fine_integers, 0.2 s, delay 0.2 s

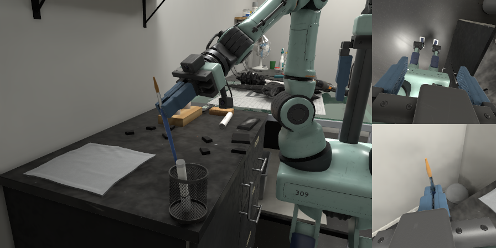R 378 -377 235, 80 -35 -48, -40 -92 0, 7. L 295 -36 271, 0 0 -100, 0 -100 0, 94. Camera 829 -145 355, -88 -38 -29, -39 92 1
37821,-37710,23512,24825,-5204,14647,719,29501,-3624,27104,-31410,10,-4,9400

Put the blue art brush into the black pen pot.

36156,-36995,17402,24861,-5222,14602,0,29511,-3632,27096,-31415,13,1,9400
